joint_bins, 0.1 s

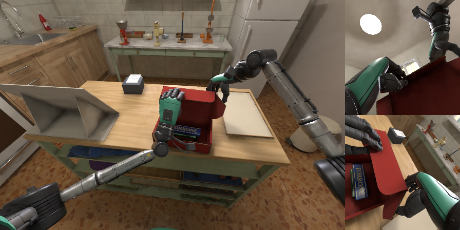R joints 59 28 -35 85 56 -82 -4, 594 -121 998, -4 2 -100, 78 62 -2, 51, tips 13 13 124, 21 79 126, 4 79 125, -13 80 122, -27 82 109. L joints 29 29 -57 101 -96 -50 120, 562 24 1029, 97 -22 -9, -9 1 -100, 0, tips 15 -42 124, 21 -54 125, 4 -55 126, -13 -55 123, -27 -56 109. Torso joints 281. Base. Head 6 39. Camera 122 9 1340, 72 8 -69, 11 -99 -1

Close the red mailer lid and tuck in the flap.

125 127 128 134 121 128 146 132 129 128 129 128 128 128 128 128 128 128 128 128 128 128 128 128 128 128 128 128 128 128 0 128 128 128 128 128 128 128 128 128 128 128 128 128 128 128 128 128 128 128 128 128
